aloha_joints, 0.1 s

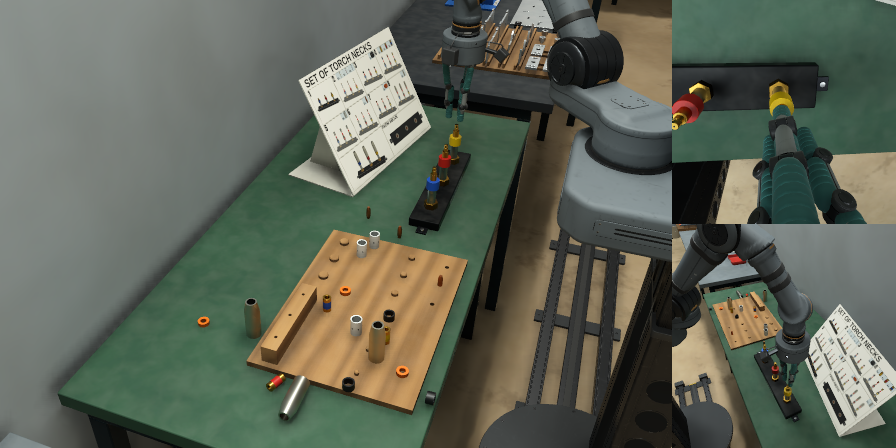R joints 46 -6 34 111 -11 40 -94, 434 -346 158, 0 0 -100, 68 -73 0, 20. Torso joints 872. Base. Camera 165 1161 892, 29 -76 -58, -93 -36 0
[0.811, -0.096, 0.601, 1.939, -0.185, 0.699, -1.638, 0.16, 0.872, 0.000, 0.000, 0.000]

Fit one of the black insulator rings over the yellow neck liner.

[0.756, -0.118, 0.474, 2.066, -0.188, 0.700, -1.560, 0.27, 0.872, 0.000, 0.000, 0.000]
